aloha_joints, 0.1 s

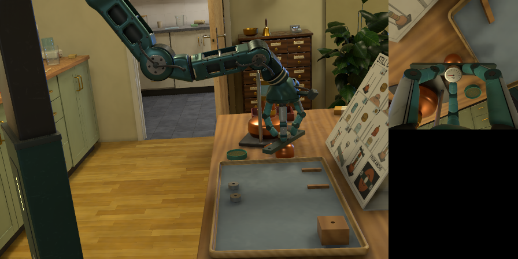R joints 34 25 73 16 -61 154, 514 -260 71, 0 0 -100, -98 20 0, 42, tips 0 -29 152, 26 15 152, -25 14 153. Torso joints 843. Base. Camera -284 -1184 484, 46 83 -30, 86 -50 -9
[0.593, 0.434, 1.269, 0.286, -1.060, 2.690, 0.28, 0.000, -0.029, 0.152, 0.026, 0.015, 0.152, -0.025, 0.014, 0.153, 0.843, 0.000, 0.000, 0.000]

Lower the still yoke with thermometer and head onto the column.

[0.593, 0.434, 1.270, 0.286, -1.060, 2.690, 0.23, 0.000, -0.024, 0.152, 0.022, 0.013, 0.152, -0.020, 0.012, 0.153, 0.843, 0.000, 0.000, 0.000]
